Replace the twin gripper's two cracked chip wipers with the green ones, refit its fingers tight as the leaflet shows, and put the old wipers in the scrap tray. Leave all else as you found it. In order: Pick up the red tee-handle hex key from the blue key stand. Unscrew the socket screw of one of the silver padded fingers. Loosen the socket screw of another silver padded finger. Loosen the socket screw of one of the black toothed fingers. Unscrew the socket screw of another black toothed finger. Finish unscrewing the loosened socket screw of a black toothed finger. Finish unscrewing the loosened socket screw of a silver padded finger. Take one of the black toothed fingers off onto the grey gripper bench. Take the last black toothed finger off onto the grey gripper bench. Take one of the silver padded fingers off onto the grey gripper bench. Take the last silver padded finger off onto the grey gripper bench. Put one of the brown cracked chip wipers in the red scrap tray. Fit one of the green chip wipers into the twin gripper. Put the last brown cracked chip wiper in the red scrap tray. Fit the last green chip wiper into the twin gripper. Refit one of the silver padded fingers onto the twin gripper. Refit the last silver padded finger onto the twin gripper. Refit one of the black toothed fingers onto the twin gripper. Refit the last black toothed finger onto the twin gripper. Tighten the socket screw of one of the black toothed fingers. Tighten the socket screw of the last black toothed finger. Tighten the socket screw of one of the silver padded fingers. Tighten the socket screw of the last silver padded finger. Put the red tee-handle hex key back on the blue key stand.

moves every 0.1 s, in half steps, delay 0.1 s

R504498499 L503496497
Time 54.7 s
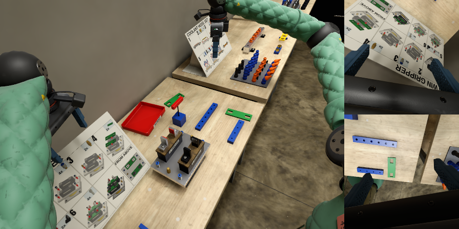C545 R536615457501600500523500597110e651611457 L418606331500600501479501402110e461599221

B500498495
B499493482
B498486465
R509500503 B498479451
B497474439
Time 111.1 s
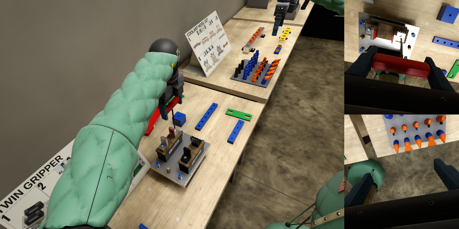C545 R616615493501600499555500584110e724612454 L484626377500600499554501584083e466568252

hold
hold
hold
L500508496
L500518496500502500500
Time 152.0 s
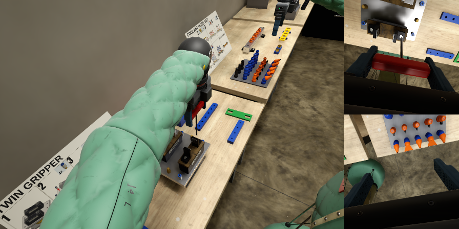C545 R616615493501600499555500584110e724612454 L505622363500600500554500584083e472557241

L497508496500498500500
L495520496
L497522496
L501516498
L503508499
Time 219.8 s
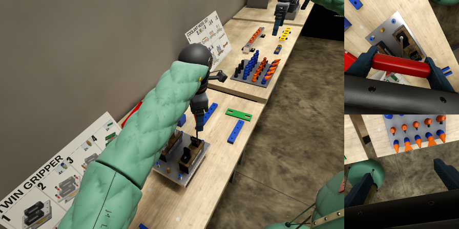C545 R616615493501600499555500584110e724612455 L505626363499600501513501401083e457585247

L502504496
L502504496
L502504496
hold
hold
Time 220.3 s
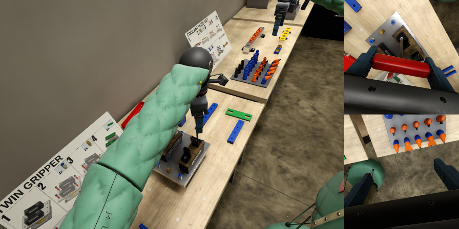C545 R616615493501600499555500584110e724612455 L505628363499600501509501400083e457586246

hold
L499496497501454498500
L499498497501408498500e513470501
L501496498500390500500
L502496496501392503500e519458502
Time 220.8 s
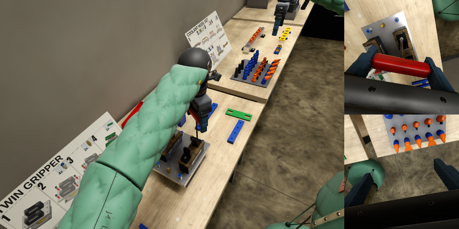C545 R616615493501600499555500584110e724612455 L505628363500600501549501413083e458583245

L502496496502388501500
L501496498502388501500e520456500
L501498498500388500500
L501498498500388500500e524452505
L501496498502388501500
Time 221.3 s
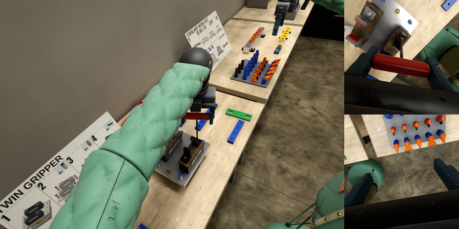C545 R616615493501600499555500584110e724612455 L505628363499600500600501496083e463571243

L502496496502388501500e530452503
L501496498502388501500
L501496498500388500500e532450508
L501496498500388500500
L501496498502386501500e538446509
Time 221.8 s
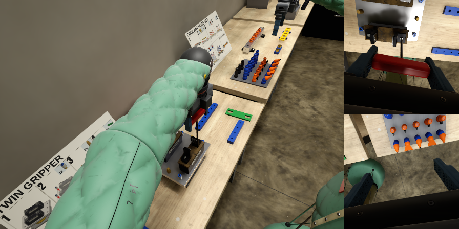C545 R616615493501600499555500584110e724612454 L505628363500600499555501583083e471558242

L500496496502388501500
L500496496502398501500e541450511
L499496497500434500500
L501496498500474500500
hold
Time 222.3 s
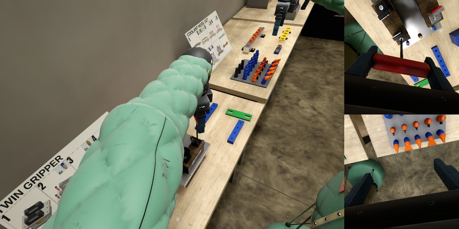C545 R616615493501600499555500584110e724612454 L505628363500600500478500597083e481545241

hold
L499490497500508500500
L499480497500516500500
L499462493502524501500
L496450485502530501500
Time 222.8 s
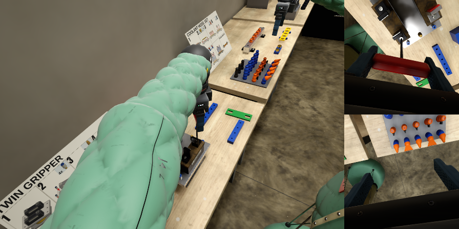C545 R616615493501600499555500584110e724612454 L505626363500600500485500599083e481546241

L478454461500534500500
L462470436498532499500e482526445
L452486420500534500500e479536428
L453500421500534500500e479540433
L466520444500534500500
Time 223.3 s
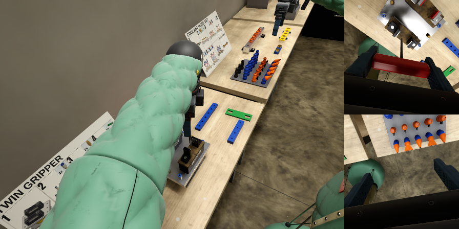C545 R616615493501600499555500584110e724612455 L497618350500600500515500599083e478551227

L480532471500534500500
L492526489499532502500
L498508495499532502500
L502498496500534500500
L503494495500532500500
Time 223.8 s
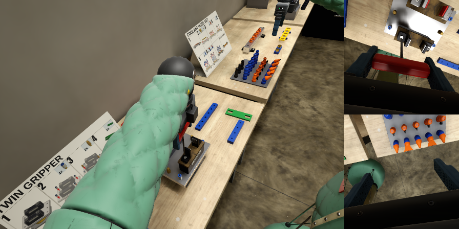C545 R616615494501600499555500584110e724613455 L492624344499600500544501590083e473559219

L500496496500520500500
hold
L501498498
hold
hold
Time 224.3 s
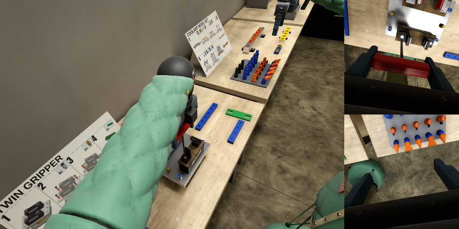C545 R616615493501600499555500584110e724612455 L492624344500600500555501584083e471561219

hold
L501508498500498500500
L501518498e497502516
L500520500500498500500
L500514500500498500500
L501508498500498500500
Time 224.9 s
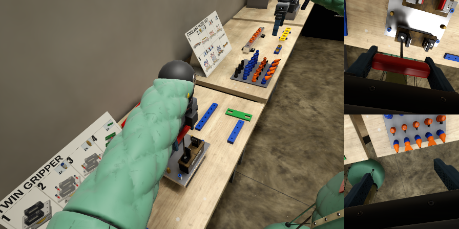C545 R616615493501600499555500584110e724612455 L492627345500600499554501584083e471562220

L502504496
L502504496
L501506498
hold
hold
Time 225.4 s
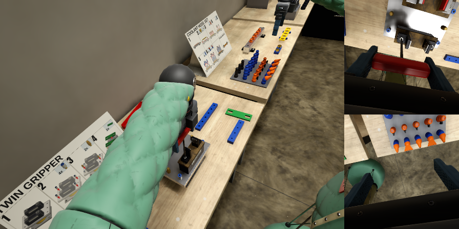C545 R616615493501600499555500584110e724612455 L493629345500600499553501585083e470562221

L499498497
L499498497500492500500
L499498497500456500500
L502498496502418501500e520466509
L502498496502400501500
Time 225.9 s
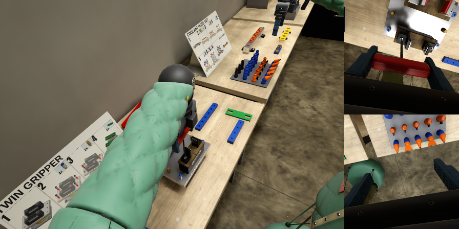C545 R616615493501600499555500584110e724612455 L492629345500600499542501591083e471561221

L502498496500396500500e532452513
L501498498500394500500
L503498499500396500500
L503498499500394500500e538450522
L501498498500402500500
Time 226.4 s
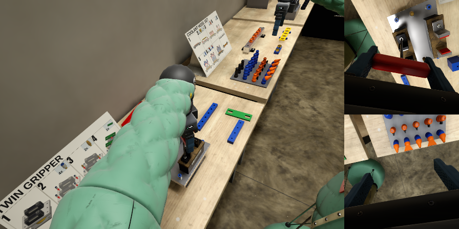C545 R616615493501600499555500584110e724612455 L493629345500600500451501587083e480549221

L501494498500446500500
L502488496501492498500
L501472498501524498500
L499460497501542498500
L499470497500568500500e476526504
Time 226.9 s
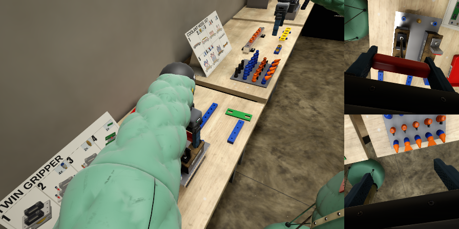C545 R616615493501600499555500584110e724612455 L493627345501600500423501564083e485543222

L501486498500596500500e463542507
L501496498500612500500e455554507
L502498496500612500500
L500498496500614500500e457554506
L500498496500612500500
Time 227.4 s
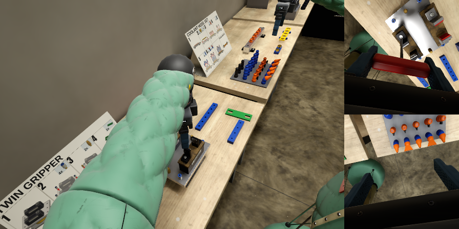C545 R616615493501600499555500584110e724612454 L493623345500600499497501600083e476554221

L502496496501614498500e466548511
L502498496501612498500
L502498496502612501500e470546512
L502498496502614501500
L502496496500614500500e473544516
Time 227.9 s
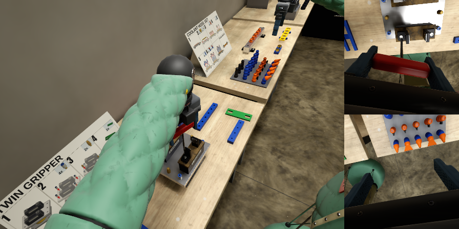C545 R616615493501600499555500584110e724612455 L492623345500600499584501554083e468567221

L501498498500616500500
L501498498500612500500e476540518
L500498496500614500500
L500496496500612500500e479540517
L500498496500614500500
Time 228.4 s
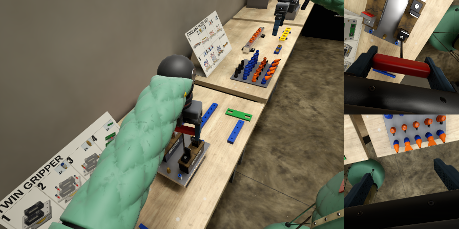C545 R616615493501600499555500584110e724612455 L493623345499600500590501456083e462577222

L502498496500614500500e482540520
L501498498500614500500
L501496498500616500500e484536521
L501496498500612500500
L502496496500614500500e485536522
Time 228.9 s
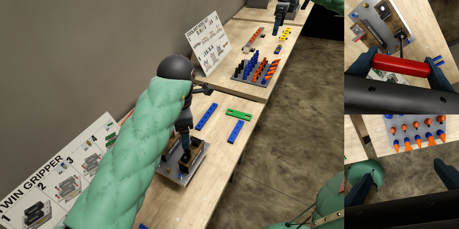C545 R616615493501600499555500584110e724612455 L493623345500600501507501400083e457588225

L502498496500612500500
L501498498500614500500e485538522
L501500498500606500500
L500498496500566500500
L500498496500524500500
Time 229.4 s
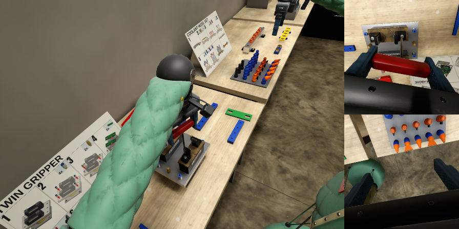C545 R616615493501600499555500584110e724612455 L493623345501600501418501442083e454597228

hold
hold
L501510498499510502500
L499522497499520502500e496514509
L499524497500524500500e495518506
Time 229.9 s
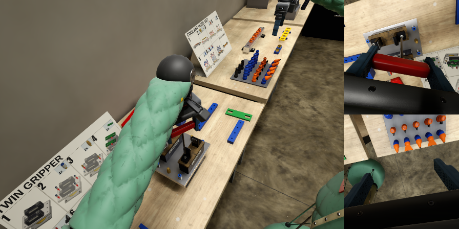C545 R616615493501600499555500584110e724613455 L493624345500600500411501454083e453599229

L499514497503524499500e496516505
L501508498e496514509
Re499484497 L502506496500504500500
L504506497
L502506496
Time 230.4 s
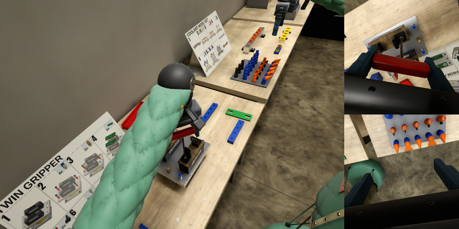C545 R616615493501600499555500584110e724612454 L493628345501600501405501467083e453602228

hold
L501500498
hold
hold
L502500496500456500500
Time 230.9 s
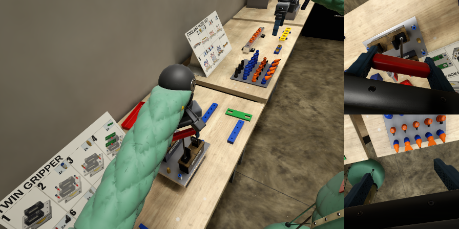C545 R616615493501600499555500584110e724611454 L493629345500600500405500468083e452602229

L502500496502412501500e506478496
L502498496502390501500
L500498496501390498500e509470495
L500498496501392498500
L502500496501388498500e509470495
